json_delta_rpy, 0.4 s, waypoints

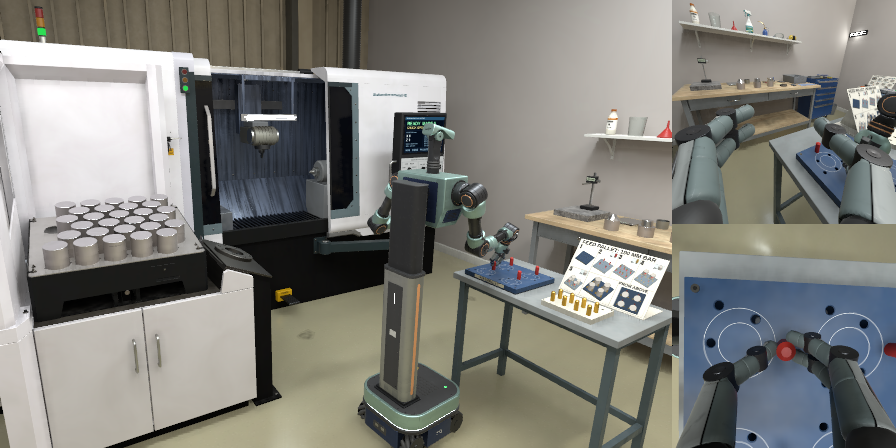R 542 -84 71, 5 36 -93, 100 -1 5, 10, tips 0 -15 145, 12 10 146, -12 15 145. L 558 203 328, 80 -59 0, -59 -80 -1, 66, tips 0 42 145, 12 -41 147, -12 -41 147. Base. Camera -1686 -1492 926, 59 77 -25, 80 -60 2

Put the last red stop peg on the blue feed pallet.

{"right": {"position": {"x": 0.3, "y": 0.1, "z": -0.4}, "rotation": {"roll": 0.0, "pitch": -0.1, "yaw": 0.0}, "grip": 0.14, "thumb": {"thumb_x": 0.0, "thumb_y": -4.3, "thumb_z": 0.4}, "index": {"index_x": 0.0, "index_y": 4.0, "index_z": 0.2}, "middle": {"middle_x": 0.0, "middle_y": 4.1, "middle_z": 0.3}}, "left": {"position": {"x": -0.2, "y": 0.0, "z": 0.0}, "rotation": {"roll": 0.1, "pitch": 0.0, "yaw": 0.0}, "grip": 0.53, "thumb": {"thumb_x": 0.0, "thumb_y": 0.7, "thumb_z": -0.2}, "index": {"index_x": 0.0, "index_y": -0.9, "index_z": -0.1}, "middle": {"middle_x": 0.0, "middle_y": -0.5, "middle_z": 0.0}}, "base": {"forward": 0.0, "left": -0.1, "turn_left": 0.0}}
